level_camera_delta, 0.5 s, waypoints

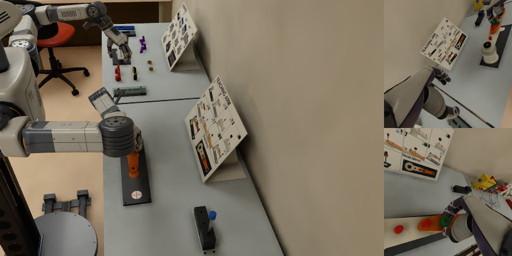R -182 949 979, 0 100 0, 91 0 -41, 18, tips 12 29 124, 25 63 125, 6 60 124, -10 43 56, -22 42 51. L -292 813 1417, 0 100 0, -91 0 40, 65, tips 15 -7 125, 24 -87 126, 7 -87 126, -10 -41 66, -22 -39 60. Base. Camera 1119, 4 65 76, 100 -6 0

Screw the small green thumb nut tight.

R501498502500501500514t501492500i500508500m500509500r500499501l500499502 L500500501500500500499t500500500i500500500m500499500r500500500l500500500 B500500500
